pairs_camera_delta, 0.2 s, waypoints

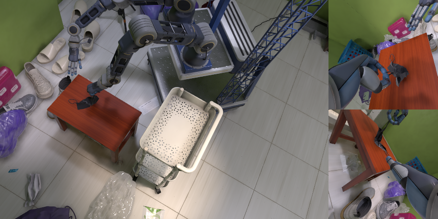R -534 -270 1657, -16 52 84, -2 85 -53, 24, tips 47 87 62, 22 120 82, 4 127 88, -14 121 82. L -388 -92 1505, -16 40 90, 96 -14 23, 0, tips 15 -31 90, 16 -42 92, 5 -38 54, -8 -36 48. Camera 1842, 16 -40 -90

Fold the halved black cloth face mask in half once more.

R: position x=+0 y=+0 z=+0 grip=+1 thumb thumb_x=+0 thumb_y=+0 thumb_z=+0 index index_x=+0 index_y=+0 index_z=+0 middle middle_x=+0 middle_y=+1 middle_z=-2 ring ring_x=+0 ring_y=+0 ring_z=+0 | L: position x=+19 y=+1 z=+11 rotation rx=+0.0 ry=+0.1 rz=+0.0 thumb thumb_x=+1 thumb_y=-4 thumb_z=-2 index index_x=+0 index_y=+4 index_z=-3 middle middle_x=+0 middle_y=+0 middle_z=+0 ring ring_x=+0 ring_y=+1 ring_z=+1
